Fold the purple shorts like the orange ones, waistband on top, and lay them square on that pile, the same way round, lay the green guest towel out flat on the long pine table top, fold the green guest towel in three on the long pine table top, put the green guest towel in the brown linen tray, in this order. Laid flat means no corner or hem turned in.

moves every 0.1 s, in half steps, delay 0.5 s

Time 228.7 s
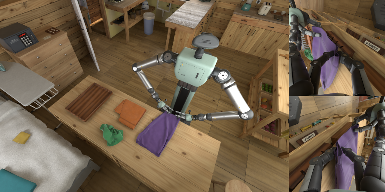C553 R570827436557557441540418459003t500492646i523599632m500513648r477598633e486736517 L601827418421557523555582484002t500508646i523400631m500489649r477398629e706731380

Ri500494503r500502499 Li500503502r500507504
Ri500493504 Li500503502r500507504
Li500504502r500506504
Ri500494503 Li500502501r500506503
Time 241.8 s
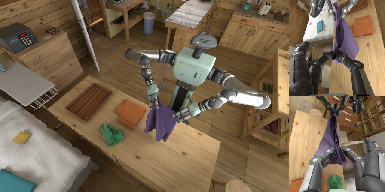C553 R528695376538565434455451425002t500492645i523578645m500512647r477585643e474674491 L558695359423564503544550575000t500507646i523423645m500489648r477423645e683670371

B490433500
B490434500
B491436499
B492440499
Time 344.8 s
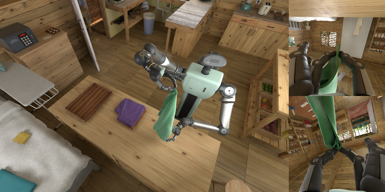C553 R541635362572531438569478569000t500494645i523578645m500512647r477588641e534662461 L555788348425512435566500424000t500511646i523421645m500493648r477421645e681782368

hold
hold
hold
hold
hold
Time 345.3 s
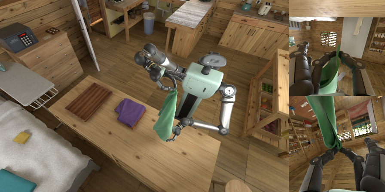C553 R541635362572531438569478569000t500494645i523578645m500512647r477588641e534662461 L555788348425512435566500424000t500511646i523421645m500493648r477421645e681782368

hold
hold
hold
hold
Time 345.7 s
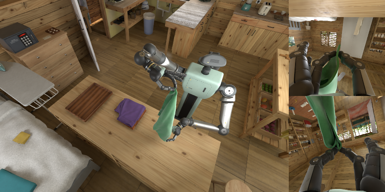C553 R541635362572531438569478569000t500494645i523578645m500512647r477588641e534662461 L555788348425512435566500424000t500511646i523421645m500493648r477421645e681782368

hold
R494504506502502499500 L515496490495502496500
R482510508504506500500 L529492477492506490500
R467518511507512501500 L544486464490510485500e566456466
R461526512509514500500 L554482454486512483500
R455530514509516500500 L560478451485514481500
R453534515509516500500 L561478453484514479500
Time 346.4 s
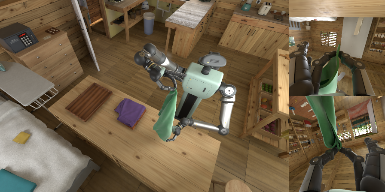C553 R541635362572531438569478569000t500494645i523578645m500512647r477588641e534662461 L555788348425512435566500424000t500511646i523421645m500493648r477421645e681782368

R451536516511516499500 L560476451484514479500
R451538516511516499500 L559474449487514480500e575428486
R455538514509514500500 L558470452488512482500
R456542515509512500500 L557468455489512483500
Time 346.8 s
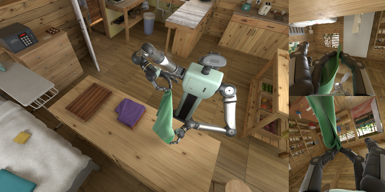C553 R534639364567533434574475562000t500494645i523578645m500512647r477588641e531663465 L563786340422514439560488421000t500510646i523421645m500493648r477421645e694774362

R458544514509512500500 L555466456489512483500
R458544514509514500500 L554460454489512483500
R458546514509514500500 L552458457489512483500
R458552514509514500500 L552452457486510483500
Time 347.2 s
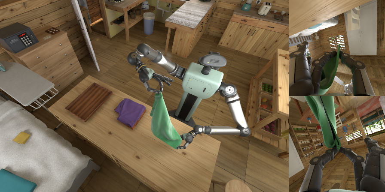C553 R522647366559538429581470551000t500494645i523578645m500512647r477588641e527665470 L576781329419519445549470418000t500510646i523421645m500493648r477421645e712760358

R460554511509514500500 L549452461486510483500
R461556508509514500500 L547450460486512483500
R464560509509514500500 L546446463488512482500
R468566509509512500500 L544442464488512482500e519456505
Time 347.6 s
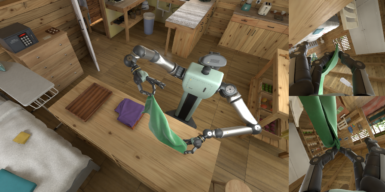C553 R512656369553542426585466541000t500494645i523578645m500512647r477588641e522668475 L588774319417525450537457418000t500510646i523421645m500493648r477421645e725747358

R470566508509512500500 L540440469489512483500
R472566507509514500500 L537436468489512483500
R474568503509514500500 L535438472488512482500
R478572501509514500500 L535438472486510483500
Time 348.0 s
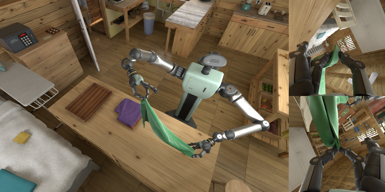C553 R503669370545547424588463530000t500494645i523578645m500512647r477588641e517673479 L598765310417530454524445420000t500510646i523421645m500493648r477421645e733738361

R482576496509514500500 L533436473486512483500
R486574492509516500500 L529438475485514481500
R489572488511516499500 L525438475484514479500
R492574486511516499500 L522434474483514477500
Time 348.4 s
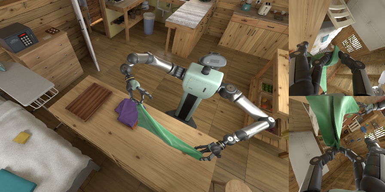C553 R495684371538552423590461518000t500494645i523578645m500512647r477588641e511680484 L607752302417537458509435424000t500510646i523421645m500493648r477421645e737729362

R494572485511518499500 L516436475483514477500
R494568485511518499500 L510440476484512479500
R498556488509514500500 L506450483489510483500
R501540490505508502500 L505464488491508489500
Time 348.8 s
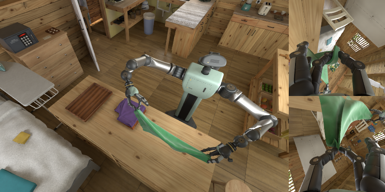C553 R491700370530557423591460506000t500494645i523578645m500511647r477588641e507689487 L613739296418543462493427432000t500510646i523421645m500493648r477421645e736723362

R503518496503504501500 L506482494496504493500
L504492500498500497500
R502496503
hold
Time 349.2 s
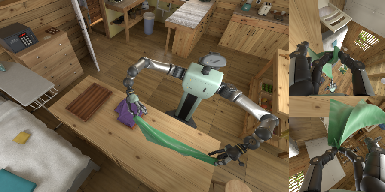C553 R489716366521563425591459490000t500494645i523578645m500511647r477588641e504695487 L617726290422551464475422443000t500510646i523421645m500493648r477421645e730715358

hold
hold
R501498502
R503498501
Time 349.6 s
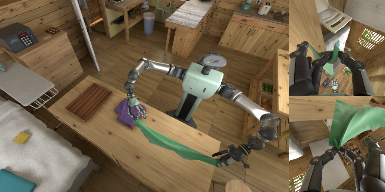C553 R488722365518565426590459486000t500494645i523578645m500511647r477588641e504696486 L618722288424555465468421447000t500510646i523421645m500493648r477421645e726712357

R503498501
hold
hold
hold
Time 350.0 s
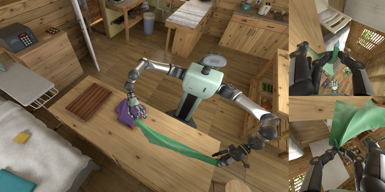C553 R488722365518565426590459486000t500494645i523578645m500511647r477588641e504696486 L618721288424555464468421447000t500510646i523421645m500493648r477421645e726712357

hold
hold
hold
hold
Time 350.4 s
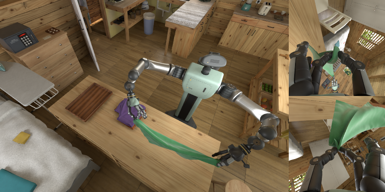C553 R488722364518565426590459486000t500494645i523578645m500511647r477588641e504696486 L618721288424555464468421447000t500510646i523421645m500493648r477421645e726712357

hold
hold
hold
hold
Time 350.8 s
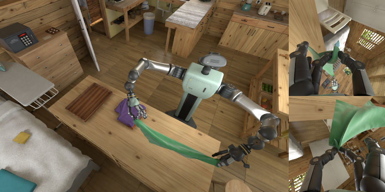C553 R488722364518565426590459486000t500494645i523578645m500511647r477588641e504696486 L618721288424555464468421447000t500510646i523421645m500493648r477421645e726712357

hold
hold
hold
hold
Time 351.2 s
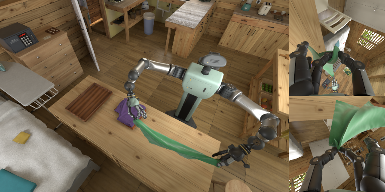C553 R488722364518565426590459486000t500494645i523578645m500511647r477588641e504696486 L618721288424555464468421447000t500510646i523421645m500493648r477421645e726712357

hold
R510496513 L509498511502500499500e504492503
R520496523 L519498522505500497500
R529496536502502499500 L530498534507500496500
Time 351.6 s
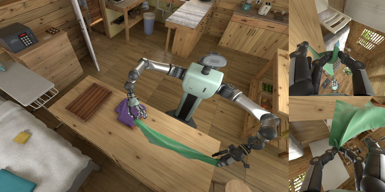C553 R488722364518565426590459486000t500494645i523578645m500511647r477588641e504696486 L618721288424555464468421447000t500510646i523421645m500493648r477421645e726712357

R538500543503502498500 L535500542509500495500
R539500545504500500500 L538500543510500494500
R538502543504500500500 L537502541512502493500
R536506544 L536504540512502493500
